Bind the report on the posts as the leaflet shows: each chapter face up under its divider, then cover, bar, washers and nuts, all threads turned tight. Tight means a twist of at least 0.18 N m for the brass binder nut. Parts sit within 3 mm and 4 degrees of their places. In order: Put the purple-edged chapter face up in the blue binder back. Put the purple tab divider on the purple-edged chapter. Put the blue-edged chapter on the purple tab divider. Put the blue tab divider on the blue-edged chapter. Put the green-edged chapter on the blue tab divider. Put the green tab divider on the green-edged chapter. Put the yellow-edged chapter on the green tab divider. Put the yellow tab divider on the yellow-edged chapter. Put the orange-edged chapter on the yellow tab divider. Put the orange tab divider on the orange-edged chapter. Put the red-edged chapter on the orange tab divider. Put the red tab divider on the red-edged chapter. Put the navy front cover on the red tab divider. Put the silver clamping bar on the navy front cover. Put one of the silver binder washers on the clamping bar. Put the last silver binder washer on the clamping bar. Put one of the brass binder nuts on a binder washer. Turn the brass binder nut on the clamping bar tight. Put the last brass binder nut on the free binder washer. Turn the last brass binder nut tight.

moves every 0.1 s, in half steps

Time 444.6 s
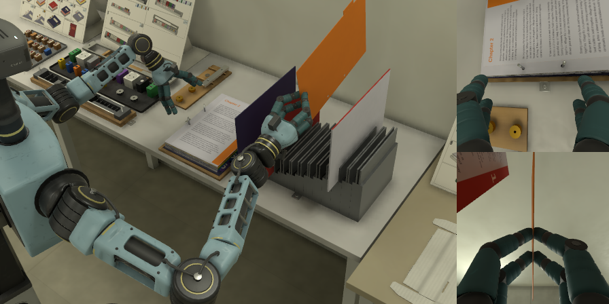C541 R529702528560471574422498562000t519495629i519506630m481505630r481495630e467727416 L446773633553584485440524424111t519566631i519434631m481434631r481566631e358746595

R408482565531492526500
R394516574529490534500
R387538578526490539500
R387544578524490540500e496564579
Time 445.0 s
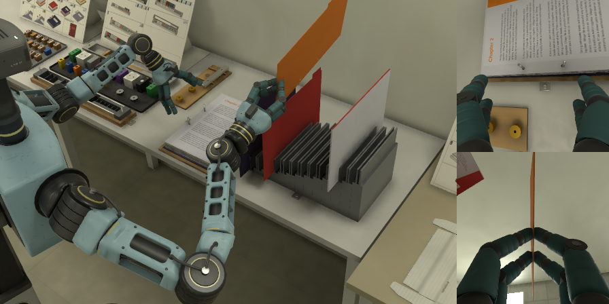C541 R514702539562470572422474557000t519495629i519506630m481505630r481495630e468734425 L446774633553584485440524424111t519566631i519434631m481434631r481566631e358746595

R387548580524490540500e490568587
R387548580524490540500e481570595
R385548580524488542500e470574600
R387548578524488542500e460572600
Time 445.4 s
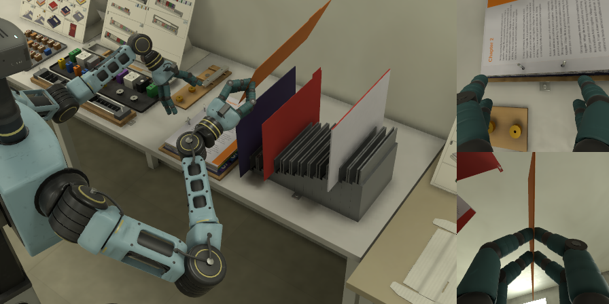C541 R496710553565475572428450547000t519495629i519506630m481505630r481495630e466745440 L445774633553584485440524424111t519566631i519434631m481434631r481566631e358746595

R387546578524488542500t500521487e448570603
R387546578524490542500e439564601
R387546578524490542500e431558598
R388548576524490542500e425550592
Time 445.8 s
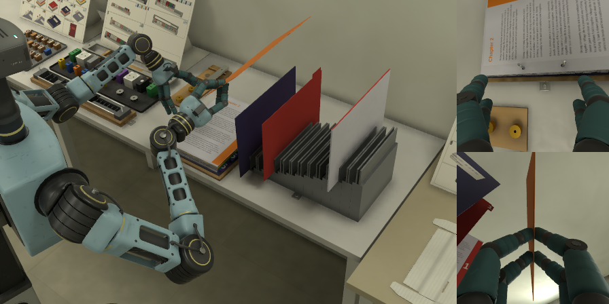C541 R478718566566481573440428535000t519495629i519506630m481505630r481495630e457756456 L445774633553584485440524424111t519566631i519434631m481434631r481566631e358746595

R393556570526490541500e420546580
R400568565524488542500e421542564
R414584553524488542500e423538541
R427602540524488542500e428534519
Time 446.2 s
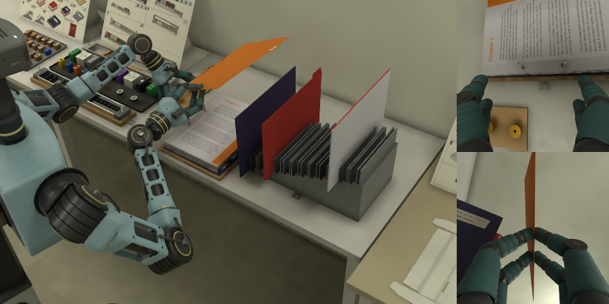C541 R461729578566486574458412521000t519495629i519506630m481505630r481495630e444764468 L445774633553584485440524424111t519566631i519434631m481434631r481566631e358746595

R444618525524490540500e439532496
R460630512523490538500e451528483
R470636503521490536500e459526475
R477636497520490534500e467520475
